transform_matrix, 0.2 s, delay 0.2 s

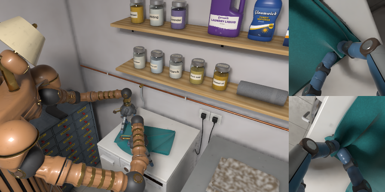R 561 128 898, 0 0 -100, 86 51 -1, 1, tips 0 -7 177, 116 0 177, 1 13 178, -124 0 174. L 537 489 885, 0 0 -100, -86 51 0, 10, tips 0 15 179, 143 0 161, 0 -15 178, -142 0 161. Camera 445 -861 2014, 14 83 -55, 98 -19 -3
right matrix: -0.510 0.860 -0.005 0.561 0.860 0.510 -0.005 0.128 -0.002 -0.006 -1.000 0.898; gripper: 0.001; thumb: 0.000 -0.007 0.177; index: 0.116 0.000 0.177; middle: 0.001 0.013 0.178; ring: -0.124 0.000 0.174
left matrix: -0.506 -0.863 -0.001 0.537 -0.863 0.506 0.001 0.489 0.000 0.001 -1.000 0.885; gripper: 0.010; thumb: 0.000 0.015 0.179; index: 0.143 0.000 0.161; middle: 0.000 -0.015 0.178; ring: -0.142 0.000 0.161

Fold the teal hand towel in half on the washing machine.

right gripper: 0.000; thumb: 0.000 0.011 0.164; middle: 0.000 -0.016 0.158; ring: -0.130 0.000 0.170
left gripper: 0.000; thumb: 0.000 -0.004 0.167; index: 0.136 0.000 0.166; middle: 0.000 0.012 0.160; ring: -0.134 0.000 0.167
